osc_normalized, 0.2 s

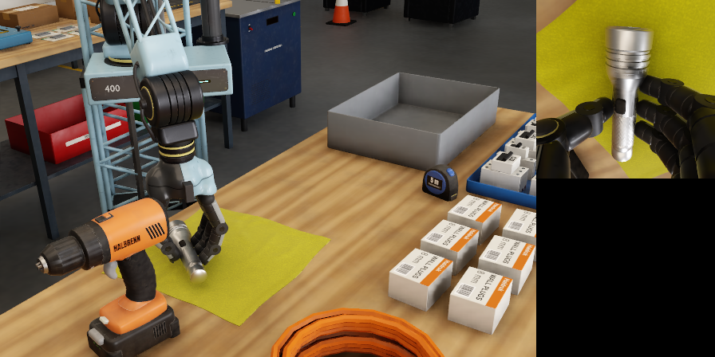R 709 93 45, 1 0 -100, -23 97 0, 24, tips 0 -25 175, 30 22 178, 0 22 178, -30 21 178. Camera 1695 116 641, -89 12 -43, 14 99 -3

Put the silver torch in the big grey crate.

[0.001, 0.066, 0.218, 0.000, 0.000, 0.000, 0.88, 0.000, 0.000, 0.000, 0.000, -0.007, -0.005, 0.000, -0.005, -0.007, 0.000, 0.000, 0.000]
